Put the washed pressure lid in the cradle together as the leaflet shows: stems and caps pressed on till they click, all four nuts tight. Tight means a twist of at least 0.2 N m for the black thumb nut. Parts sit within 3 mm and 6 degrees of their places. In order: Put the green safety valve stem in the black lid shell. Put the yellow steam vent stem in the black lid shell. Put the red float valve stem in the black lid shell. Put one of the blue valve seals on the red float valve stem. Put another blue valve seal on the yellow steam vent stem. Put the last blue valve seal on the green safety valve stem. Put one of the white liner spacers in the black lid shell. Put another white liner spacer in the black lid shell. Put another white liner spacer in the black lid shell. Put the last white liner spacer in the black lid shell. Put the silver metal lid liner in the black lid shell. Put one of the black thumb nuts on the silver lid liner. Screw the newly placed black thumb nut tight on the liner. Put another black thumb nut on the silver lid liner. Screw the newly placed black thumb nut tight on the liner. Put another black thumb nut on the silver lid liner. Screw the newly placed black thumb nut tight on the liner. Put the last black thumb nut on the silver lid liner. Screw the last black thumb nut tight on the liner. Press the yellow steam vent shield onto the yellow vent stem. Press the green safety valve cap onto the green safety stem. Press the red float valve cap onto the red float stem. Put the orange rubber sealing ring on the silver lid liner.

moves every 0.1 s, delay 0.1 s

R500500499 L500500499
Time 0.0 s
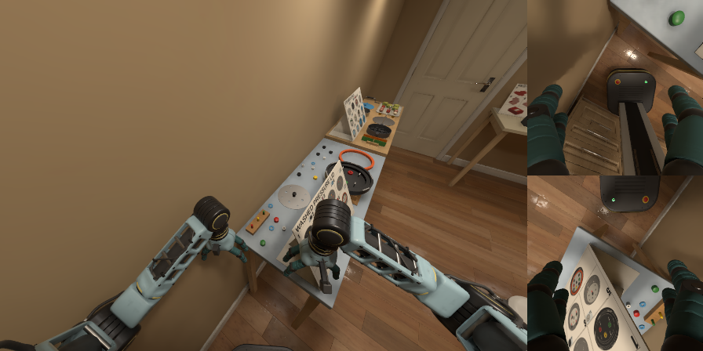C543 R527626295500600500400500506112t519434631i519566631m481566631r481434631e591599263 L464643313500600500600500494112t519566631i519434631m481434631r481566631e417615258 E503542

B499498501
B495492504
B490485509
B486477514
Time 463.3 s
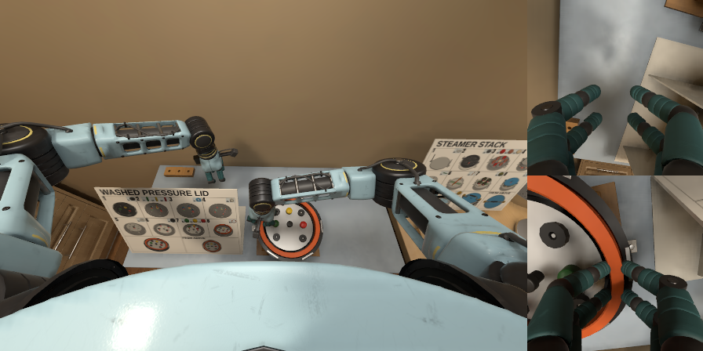C561 R494658295500600499402500519009t518488631i519513631m481514631r481489631e568584293 L453642333500600500519500402031t518524631i519476631m481477631r481523631e395557292 E500560

R501498499t500499500i500501500m500501500r500499500
R501496499t500497500i500503500m500503500r500497500
R500492499t500496500i500505500m500505500r500495500
R500486499t500493500i500506500m500506500r500493500
R500480499i500504500m500504500
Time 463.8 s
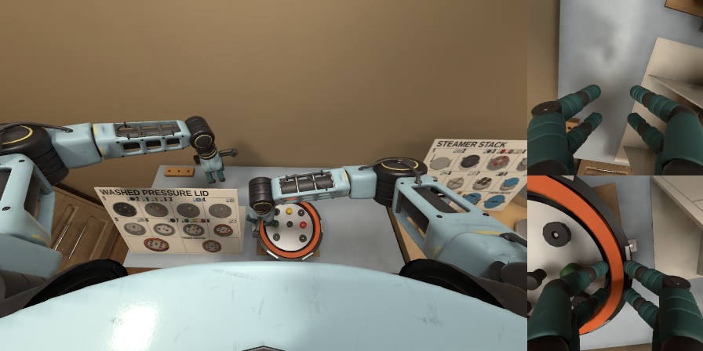C561 R494656295500600499402501519017t518484631i519517631m481518631r481484631e568583293 L453642333500600500519500402031t518524631i519476631m481477631r481523631e395557292 E500560

R503476500t501497500m500501500r500497500
R514477502
R525482503
R523490503
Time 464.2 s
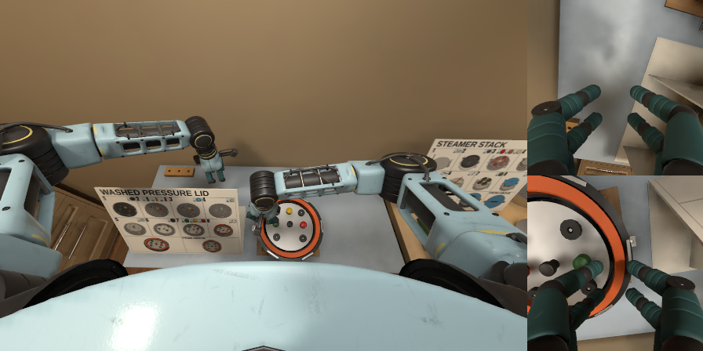C561 R497648295500600500402500519025t519480631i519520631m481520631r481480631e571581294 L453642333501600500519500402031t518524631i519476631m481477631r481523631e395557292 E500560

hold
hold
R501499499
hold
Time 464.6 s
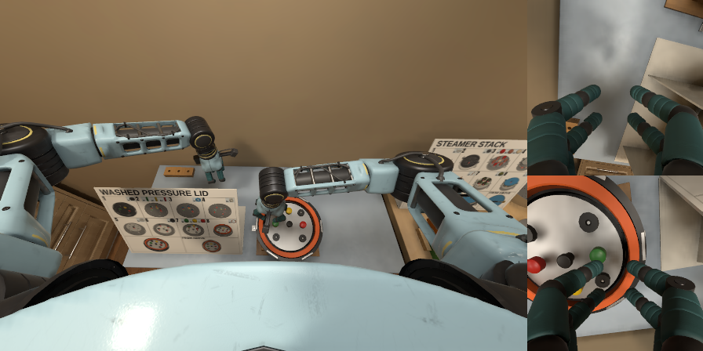C561 R501647296500600500402500519025t519480631i519520631m481520631r481480631e576579293 L452641333500600500519500402031t518524631i519476631m481477631r481523631e395557292 E500560

R502499499
R511499501
R522497502
R529496504e526489495
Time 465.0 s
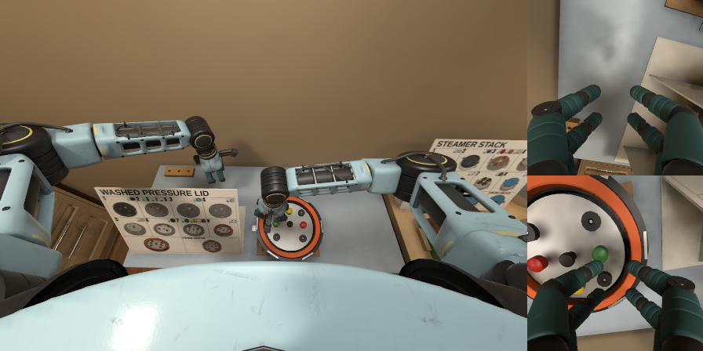C561 R503646296501600499402501519025t519480631i519520631m481520631r481480631e577578293 L453642333501600500519500402031t518524631i519476631m481477631r481523631e395557292 E500560

R533495505
R543495507
R554494509
R562493510
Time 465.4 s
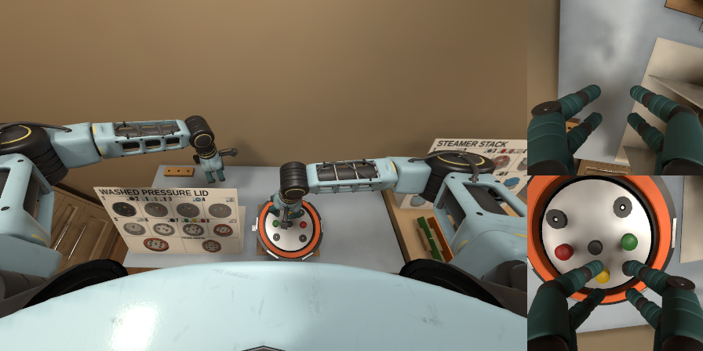C561 R513644298500600500402500519025t519480631i519520631m481520631r481480631e588574290 L453641333501600500519500402031t518524631i519476631m481477631r481523631e395557292 E500560

R565493510
R566493510
R566493510
R566492511
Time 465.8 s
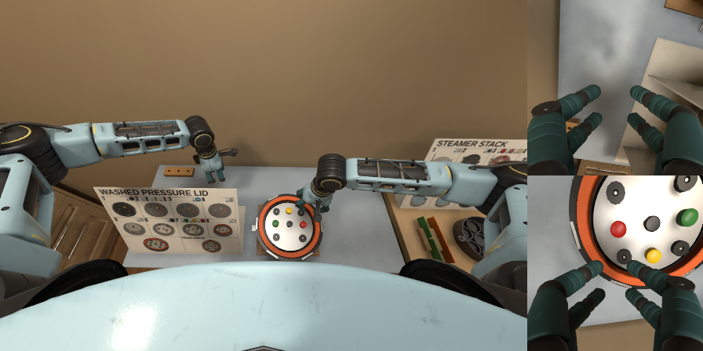C561 R538642302500600500402500519025t519480631i519520631m481520631r481480631e605567278 L452641333500600500519500402031t518524631i519476631m481477631r481523631e394557292 E500560

R565492512
R566491512
R565491512
R563494511
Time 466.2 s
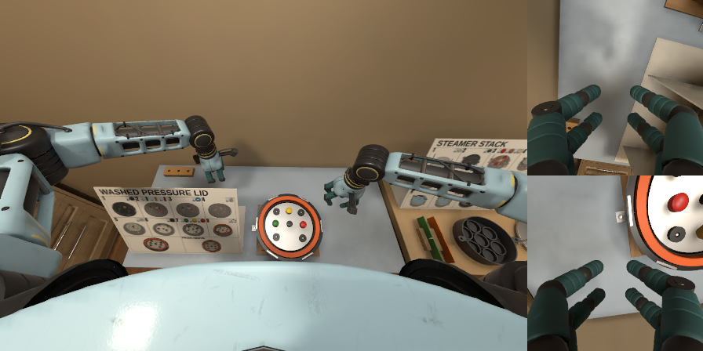C561 R561639307500600499402500519025t519480631i519520631m481520631r481480631e616559263 L452641333500600500519500402031t518524631i519476631m481477631r481523631e395557292 E500560

R558498510
R544505507
R528510504
R514509501
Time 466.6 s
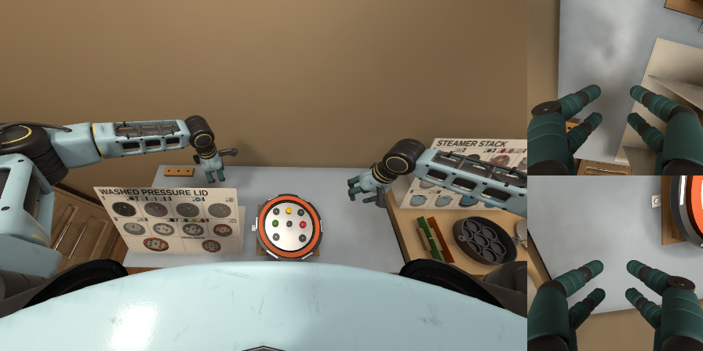C561 R580639310500600499402500519025t519480631i519520631m481520631r481480631e620554253 L452641333500600500519500402031t518524631i519476631m481477631r481523631e394557292 E500560

hold
hold
hold
R499499499501500500500
hold
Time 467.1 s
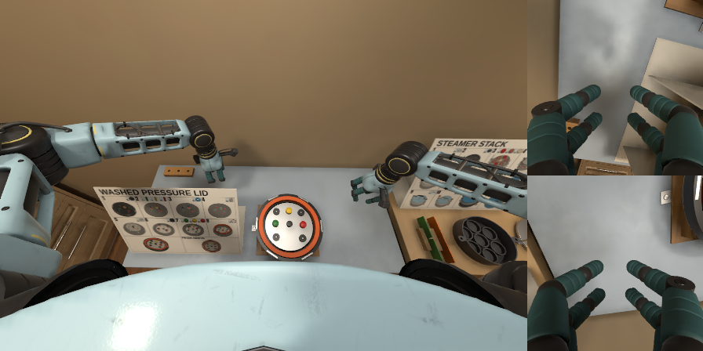C561 R582641310500600499402500519025t519480631i519520631m481520631r481480631e620554252 L452641333500600500519500402031t518524631i519476631m481477631r481523631e395557292 E500560

hold
hold
hold
hold
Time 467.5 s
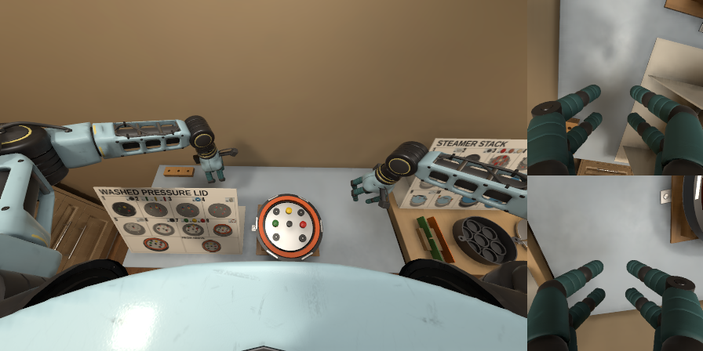C561 R582641310500600500402500519025t519480631i519520631m481520631r481480631e620554252 L452641333500600500519500402031t518524631i519476631m481477631r481523631e394557292 E500560

hold
hold
hold
hold
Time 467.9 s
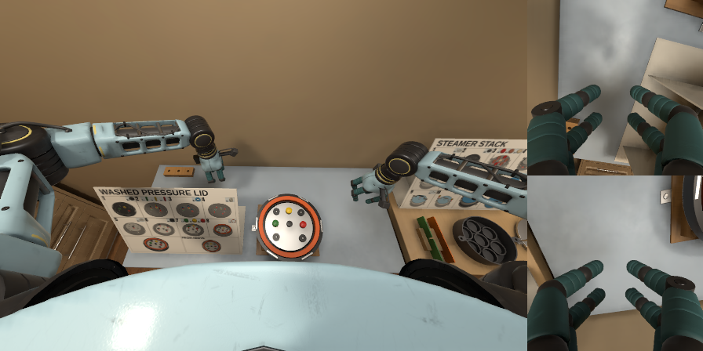C561 R582641310500600500402500519025t519480631i519520631m481520631r481480631e620554252 L452641333500600500519500402031t518524631i519476631m481477631r481523631e395557292 E500560

done
